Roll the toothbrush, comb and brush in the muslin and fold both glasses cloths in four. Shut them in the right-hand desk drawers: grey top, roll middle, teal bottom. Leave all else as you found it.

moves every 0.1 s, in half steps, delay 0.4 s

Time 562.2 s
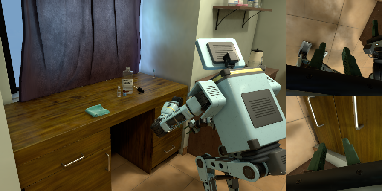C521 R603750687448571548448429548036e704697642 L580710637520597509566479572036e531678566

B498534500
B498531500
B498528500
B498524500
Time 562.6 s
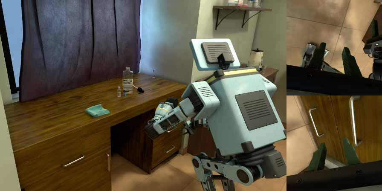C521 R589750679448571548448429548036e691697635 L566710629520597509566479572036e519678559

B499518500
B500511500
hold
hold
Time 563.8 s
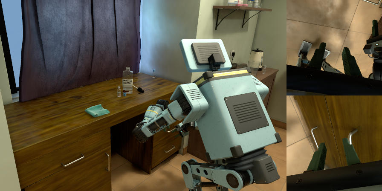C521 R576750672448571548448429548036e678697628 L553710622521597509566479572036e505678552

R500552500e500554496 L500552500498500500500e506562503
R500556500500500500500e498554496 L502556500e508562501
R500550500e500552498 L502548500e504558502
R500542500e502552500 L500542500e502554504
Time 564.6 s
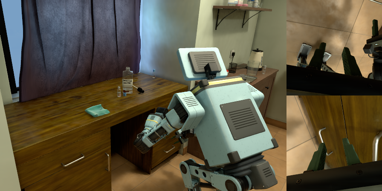C521 R576769671448571547448430549036e678716626 L553729622521597508566480573036e508699552

R500538500e500546500 L500538500e500550504
R500538500e500546500 L500538502e500548504
R500538502e500544500 L500540500e502548502
R500536502e500542500 L500536500502500500500e502546502
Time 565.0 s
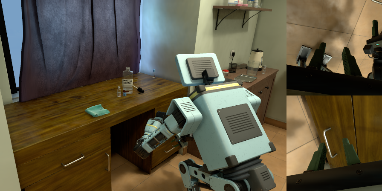C521 R576776672448571548448430549036e679726626 L553736622521597508566480573036e508710553

R500538502e498540498 L500538500e502546500
R498538500e498538496 L500540500e504544498
R498536500e498534496 L500538500e506540499
R500530500e498530496 L500532500e508536499
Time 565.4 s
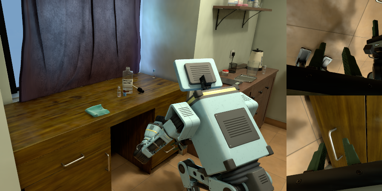C521 R576785672448571548448430549036e679736626 L553745622521597509566479572036e508721554

R500524500e500524496 L500524500e508530499
R500512498 Le508518499
R500504498 L500504500
hold
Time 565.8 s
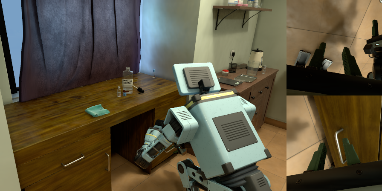C521 R576793672448571548448430548036e678743626 L553753622521597509566479572036e509729553

hold
hold
R504506518500498502500 L527494514500500498524e498494528
R511512537498496504500 L553488531498500496500e497488560
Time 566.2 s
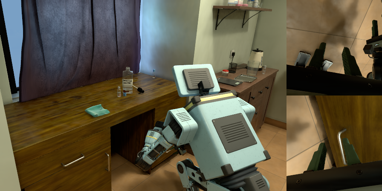C521 R576794672448571548448429548036e678745625 L553754622521597509566479572036e510732553

R516516550496496504500 L565484538498500496500e499484574
R516514550496494504500 L565484538498500496500e501480576
R516512548496494504500 L565482538498500496500e501474576
R516514548496494504500 L563482540499500494500e503470577
R516514548496494504500 L561484538499500494500e512476569
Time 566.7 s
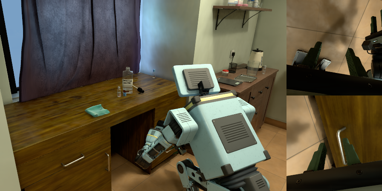C521 R578796678446570545449429549036e680743630 L562752627523597508565479573060e510730563

R516512546496494504500 L561486538499500494500e527486563
R516512546496496504500 L563484538498500496500e529482563
R514512543498496504500 L561484534498500496500e529480559
R510508527 L538490521e519488536
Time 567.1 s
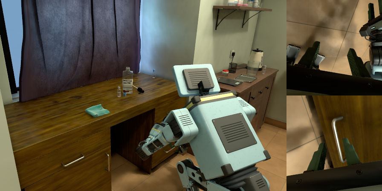C521 R581799687442570541449429548036e682740639 L574748634525596507565477573060e512724580

hold
hold
L500500500
R500502500
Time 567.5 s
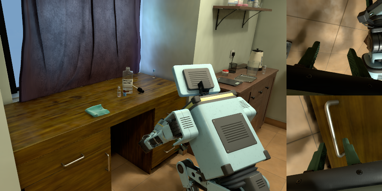C521 R584801697439569538449429548036e683736645 L587745642528596506564477573060e517721591

R494508503
R487514507
R483518509
R483518509
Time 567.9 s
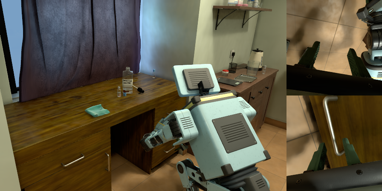C521 R584801697439570538449429548036e683736645 L587745642528596506564476573060e517721591

R485518509
R485516509
R491510507
hold
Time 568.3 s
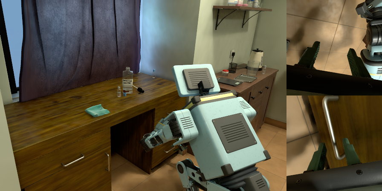C521 R581805699439570538449429548036e678736646 L587745642528596506564476573060e517721591

hold
hold
R500500500500500500464
hold
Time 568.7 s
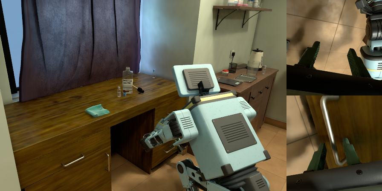C521 R579807700439570538449429548036e675736647 L587745642528596506564476573060e517721591

hold
hold
hold
hold
hold
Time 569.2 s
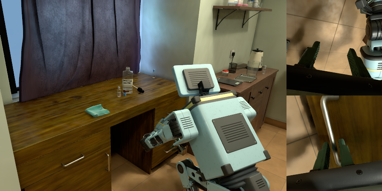C521 R579807700439569538449429548010e675736647 L587745642528596506564476573060e517721591

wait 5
R507502495
R513502487
R522502480
R528502474
R531502473498500500500
R531502473
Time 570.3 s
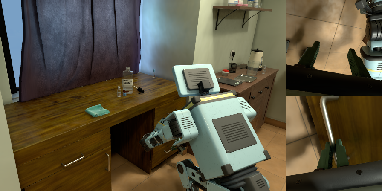C521 R580807699439569538449429548010e676736646 L587745642528596506564476573060e517721591

R531502473
R531502473
R530502475
R528500474
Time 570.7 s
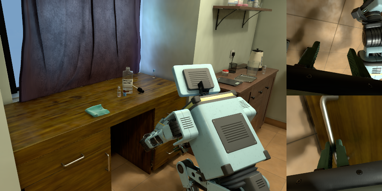C521 R586807693439570538449429548010e683738642 L587745642528596506564476573060e517721591

R530500475
R530500475
R528500474
R528500474
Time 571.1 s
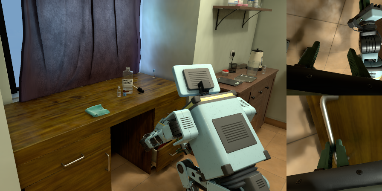C521 R593807687439570538449429548010e691738638 L587745642528596506564476573060e517721591

R529500472
R529500472
R528498474
R528498474
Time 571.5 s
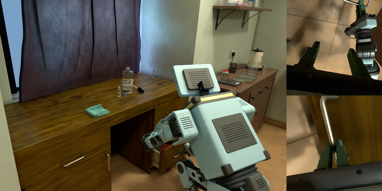C521 R599807681439570538449429548010e697738633 L587745642528596506564476573060e517721591

R528498474
R526500474
R526500474
R528500474
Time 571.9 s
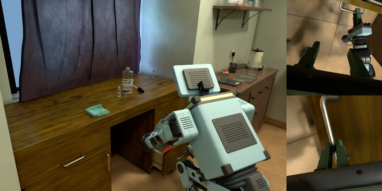C521 R605807675439570538448429548010e703738629 L587745642528596506564476573060e517721591

R529500472
R529500472
R529500472
R529500472
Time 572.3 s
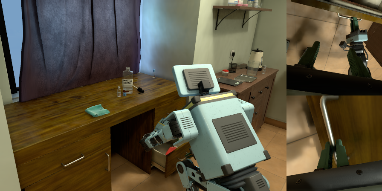C521 R611807670439570538449429548010e709737624 L587745642528596506564476573060e517721591

R529500472
R529500472
R531500473
R531502473
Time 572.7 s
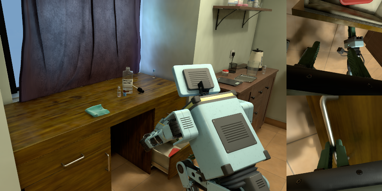C521 R617807664439570538449429548010e715735619 L587745642528596506564476573060e517721591

R528500474
R528500474
R528500474
R528502474
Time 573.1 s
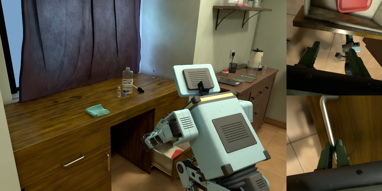C521 R622807659439570538449429548010e720732613 L587745642528596506564476573060e517721591

R526502478
R522502482
R513502491
hold
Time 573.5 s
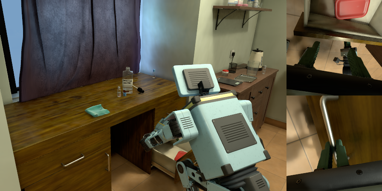C521 R629807653439570538449429548010e724730608 L587745642528596506564476573060e517721591

hold
R508502495
R515502487
R522502482
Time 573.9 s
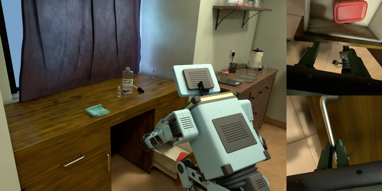C521 R631807651439570538449429548010e726728606 L587745642528596506564476573060e517721591

R524502480
R526502478
R524502480
R515502489
hold
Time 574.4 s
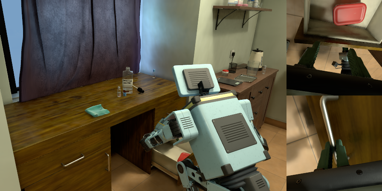C521 R634807648439569538449429548010e728726602 L587745642528596506564476573060e517721591

hold
R502502502498500500526
hold
hold
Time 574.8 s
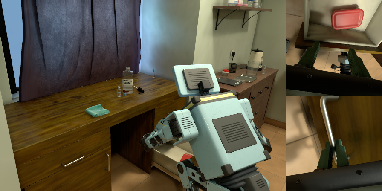C521 R637807645439569538449429548010e730725599 L587745642528596506564476573060e517721591

hold
hold
hold
hold
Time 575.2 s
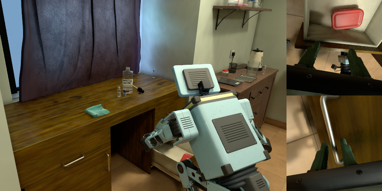C521 R638807645439570537449429548036e730725600 L587745642528596506564476573060e517721591

hold
R508492495
R515482489
R519480488
R519480488
R519480488
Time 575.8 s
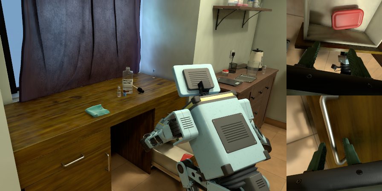C521 R639806644439570537449429549036e731724600 L587745642528596506564476573060e517721591

R519482490
R513490493
R504496498
hold
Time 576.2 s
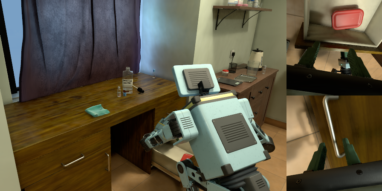C521 R643801641439570537449429549036e735719598 L587745642528596506564476573060e517721591

hold
hold
R500498498 L500498502
R500492498e499496490 L498492502e506500499
R500484498e501490492 L498484502e510498497
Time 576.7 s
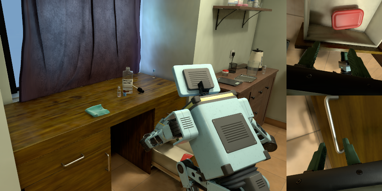C521 R644800641439570537449429549036e736718597 L587745642528596506564476573060e517721591

R500478500e504482500 L500478500e510492497
R500472500e506476505 L500472500e510484497
R500464500e506472505 L500466500e510478497
R500456500e508466505 L500458500e510472497
R500452502502500500500e508462505 L500450500e510466499
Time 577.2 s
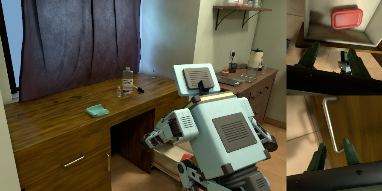C521 R644797641439570537449429549036e737715596 L587742642528596506564476573060e519720591

R500448502e508460505 L500446500e510460499
R498452500e506460505 L500450502e510458497
R498454500e504460502 L500454500e509458493
R500456502e502462502 L500456500e507456491
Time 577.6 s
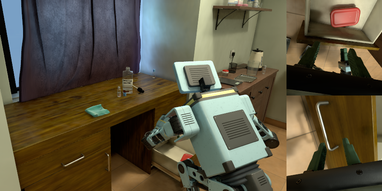C521 R644788641439570537449429548036e738708597 L587733642528596506564476573060e521714590

R500458502e502460502 L500458500e507454491
R500456502e502458502 L500456500e507454491
R500456500e502460500 L500458500502500500500e507454489
R500458500e502460500 L500458500e507454491
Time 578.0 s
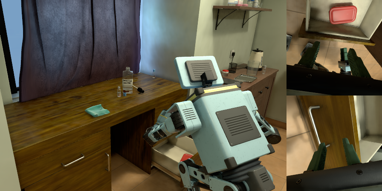C521 R644778641439569538449429548036e739699598 L587722642528596506564476573060e523705589

R500460500e500460502 L500458500e507454491
R500460500e500460502 L500460500e507452491
R500458500e500460502 L500458500e507452491
R500458500e500460502 L500458500e507452491
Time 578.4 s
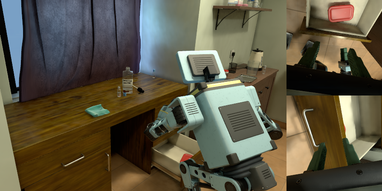C521 R644767641439569538449429548036e740691598 L587712643528596507564476573060e525695587

R500460500e500460500 L500458502e509452491
R500458502e500458500 L500458502e509452491
R500458500e500458502 L500458500e507452491
R500460500e500460502 L500460500e507454491
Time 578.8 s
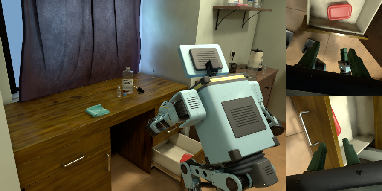C521 R644760641439569538449429548036e740682598 L587704643528596507564476573060e526684585

R500462500e500462500 L500462500e507456493
R500460500e500462500 L500462500e507456493
R500458500e502458502 L500456500e507456495
R500458500e502460504 L500456500e507456495
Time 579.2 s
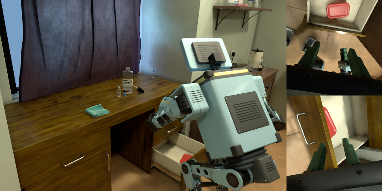C521 R644751641439569538449429548036e740673598 L587695643528596507564476573060e528674583

R500460500e500462502 L500462500e507458495
R500462500e500462502 L500464500e505458494
R500462500e500462502 L500462500e505458494
R500460502e502460502 L500460500e506458497
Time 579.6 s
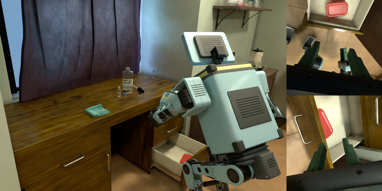C521 R644742641439569538449429548036e740665598 L587686643528596507564476573060e529665582

R500458500e502460502 L498458500e506458497
R500460500e502460502 L498460500e506460497
R500460500e502462502 L500460500e506460497
R500460500e502462502 L500460500e506460499
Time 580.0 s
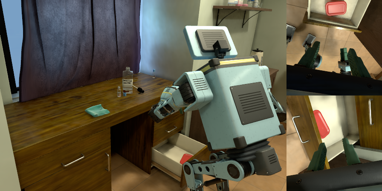C521 R644732642439569538449429548036e740656599 L587677643528596507564476573060e530656581

R500460500e502462502 L500460502e506460499
R498458500e502460502 L500458500e506460499
R500456500e502460502 L500456500e506458499
R500458500e502460502 L500458500e506458499
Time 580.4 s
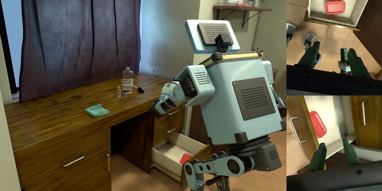C521 R644725641439569538449429548036e741648599 L587669643528596507564476573060e531647580

R500460500e502460502 L500460500e506460499
R500460500e502460502 L500460500e506460497
R500458498e502458502 L500458500e506460497
R500460498e502458502 L500460500e506458497
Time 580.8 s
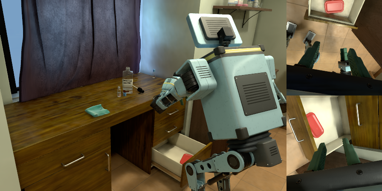C521 R643714642439569538449429548036e741639600 L587659643528596507564476573060e533638579

R500464500e498462500 L500464500e507460495
R502472500e496464498 L500472500498500500500e509462491
R502480498e496472500 L500478500e509472493
R500486498e500482500 L502486498e507486495
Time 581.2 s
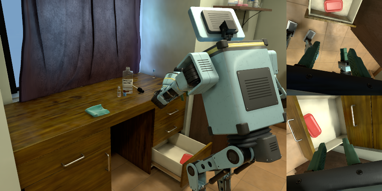C521 R643707641439569538449429548036e741631600 L587651643528596507564476573060e534630579

R500492498e500492502 Le506498497
Re502496502
R500498500
hold
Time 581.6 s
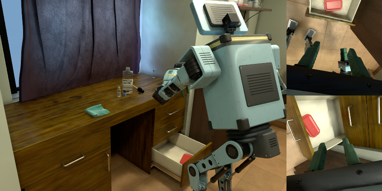C521 R644702641439569538449429548036e741625600 L587647643528596506564476573060e536624577

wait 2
B501503502
B503507505
B504512508
B505517511
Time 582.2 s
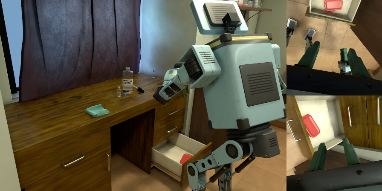C521 R644702641439569538449429548036e741624600 L587647643528596506564476573060e536624577

B507520514
B508524516
B509527517
B509530519
